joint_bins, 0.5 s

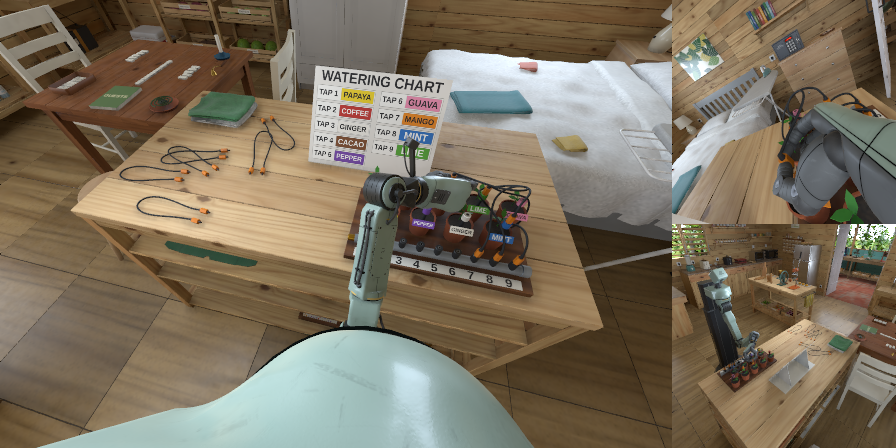R joints -2 20 118 -50 -86 109, 689 -150 967, 87 -20 -44, -24 -97 -3, 0, tips 21 44 128, 26 65 131, 8 54 75, -14 52 68. Torso joints 483. Base. Camera 102 18 1455, 59 15 -79, 25 -97 0

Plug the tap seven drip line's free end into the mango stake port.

128 125 132 134 127 134 0 128 126 129 127 129 130 128 128 128 128 128 128 128 128 128 128
